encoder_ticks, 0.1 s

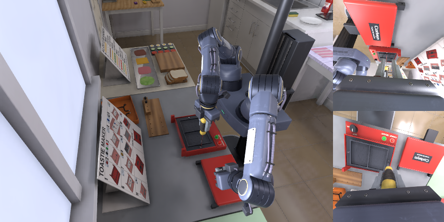R joints -46 69 28 51 -35 85 -128, 379 265 1014, -2 0 -100, -32 95 0, 29. L joints 28 39 -41 63 36 108 27, 387 484 1007, 0 -70 -71, 100 0 0, 18. Torso joints 524. Base. Camera 662 840 1691, -14 -71 -69, -98 20 -1
1526,2832,2363,2623,1655,3016,595,29,2364,2496,1578,2769,2455,3272,2357,18,524,0,0,2048

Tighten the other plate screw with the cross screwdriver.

1526,2837,2362,2624,1653,3013,596,0,2364,2496,1579,2768,2456,3272,2358,18,524,0,0,2048
